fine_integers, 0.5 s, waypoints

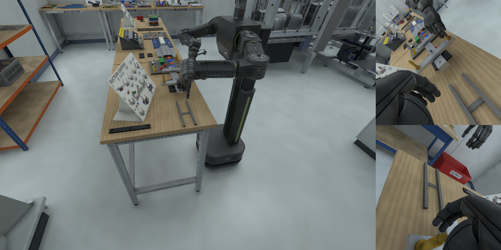R 343 11 1019, 0 0 -100, 51 86 0, 41, tips 12 12 104, 20 66 105, 5 66 105, -8 34 55, -18 33 50. L 468 357 1091, 0 0 -100, 1 100 0, 64, tips 12 -1 105, 17 -77 105, 4 -77 105, -11 -78 102, -23 -79 90. Base. Camera 663 1138 1595, -19 -71 -67, -97 24 2
34263,1131,101920,8238,30294,55,4093,1245,1244,10438,2007,6598,10491,531,6597,10494,-799,3393,5520,-1761,3290,4980,46846,35663,109136,145,31380,17,6407,1250,-55,10457,1710,-7749,10521,390,-7695,10546,-1092,-7766,10198,-2327,-7915,9019,0,0,0

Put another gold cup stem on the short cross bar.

34142,111,105931,8259,30354,-36,4092,1273,1270,10433,2003,6605,10488,483,6656,10479,-800,3392,5527,-1743,3293,4966,46840,35650,109143,145,31382,12,6410,1255,-62,10459,1708,-7766,10520,393,-7711,10547,-1089,-7782,10197,-2348,-7854,9077,-1,-3,0
